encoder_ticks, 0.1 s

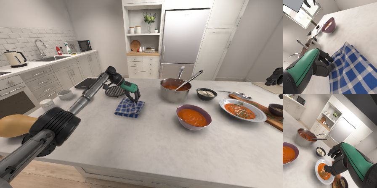R joints 116 104 -82 122 -90 54 -168, 466 -393 250, 42 8 -91, 90 14 42, 35, tips 15 22 125, 21 72 126, 4 73 125, -12 73 122, -28 74 109. L joints 75 19 -37 48 86 -90 -81, 633 121 44, 12 -15 -98, 11 98 -14, 0, tips 22 -45 121, 26 -60 126, 4 -52 123, -12 -51 122, -28 -53 110. Torso joints 240. Camera 150 11 403, 84 11 -53, 12 -99 -2
3371,3229,1121,3433,1019,2662,140,35,15,22,125,21,72,126,4,73,125,-12,73,122,-28,74,109,2899,2266,1628,2597,3031,1021,1132,0,22,-45,121,26,-60,126,4,-52,123,-12,-51,122,-28,-53,110,240

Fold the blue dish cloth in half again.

3371,3229,1121,3433,1020,2662,140,35,15,22,125,21,72,125,4,73,125,-12,73,122,-28,75,109,2905,2265,1629,2600,3028,1024,1140,0,20,-72,107,19,-38,117,4,-47,121,-12,-50,122,-28,-52,110,240
